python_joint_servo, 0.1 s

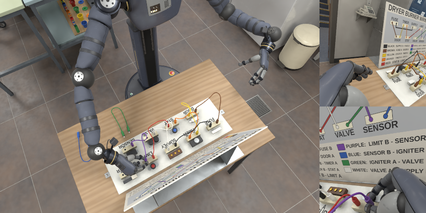R joints 54 48 -68 36 146 -54 -28, 638 -395 56, -1 78 -63, 100 -3 -6, 1, tips 14 36 124, 16 59 125, 7 44 68, -10 41 60, -21 40 54. L joints 17 31 3 88 88 -74 0, 539 236 139, -16 -79 -59, -96 25 -9, 96, tips 15 12 123, 21 -106 124, 4 -106 125, -13 -107 122, -28 -104 102. Torso joints 764. Camera 941 -442 1131, -42 20 -89, 51 86 -4
right.servo_j([0.945, 0.842, -1.187, 0.627, 2.546, -0.944, -0.495])
right.gripper.move(0.001)
right.move_thumb(0.014, 0.036, 0.124)
right.move_index(0.016, 0.059, 0.125)
right.move_middle(0.007, 0.044, 0.068)
right.move_ring(-0.010, 0.041, 0.060)
right.move_little(-0.021, 0.040, 0.054)
left.servo_j([0.295, 0.549, 0.044, 1.541, 1.532, -1.293, -0.006])
left.gripper.move(0.096)
left.move_thumb(0.015, 0.012, 0.123)
left.move_index(0.021, -0.106, 0.124)
left.move_middle(0.004, -0.106, 0.125)
left.move_ring(-0.013, -0.107, 0.122)
left.move_little(-0.028, -0.104, 0.102)
torso.move(0.764)

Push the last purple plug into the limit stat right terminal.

right.servo_j([0.944, 0.837, -1.186, 0.619, 2.546, -0.946, -0.499])
right.gripper.move(0.000)
right.move_thumb(0.015, 0.039, 0.123)
right.move_index(0.016, 0.056, 0.124)
right.move_middle(0.007, 0.044, 0.067)
